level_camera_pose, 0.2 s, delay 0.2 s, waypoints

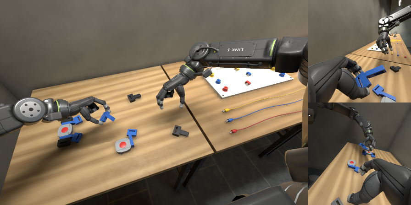R 63 413 356, -2 89 -46, -100 -5 -6, 58, tips 13 4 104, 19 75 106, 6 75 105, -9 34 55, -18 33 50. L -174 419 315, 64 76 -9, -34 18 -92, 33, tips 13 -13 104, 20 -59 105, 5 -58 105, -8 -35 47, -18 -35 43. Base. Camera 1344, 0 74 67, 100 0 0
R516603339498589454400495494058t500500500i500500500m500500500r500500500l500500500 L456605329564576491466518408033t500500500i500500500m500500500r500500500l500500500 B500500500

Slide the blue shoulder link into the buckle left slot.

R519606337509593464406496466058i500499500m500499500 L456609327550586489451517414019t502477495i498511498m499511497l501501501
